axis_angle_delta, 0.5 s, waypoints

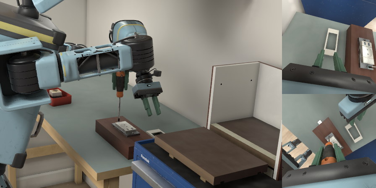R 411 61 206, 0 -1 -100, 97 -24 0, 33. L 561 77 86, 12 -63 -77, -98 -18 0, 30. Base. Camera -88 -1563 728, 32 90 -31, 95 -32 5

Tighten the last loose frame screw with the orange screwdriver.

right position: 0.1 0.0 -0.2; rotation: 0.00 0.00 -1.00 68.8; gripper: 0.0
left position: 0.0 0.0 0.0
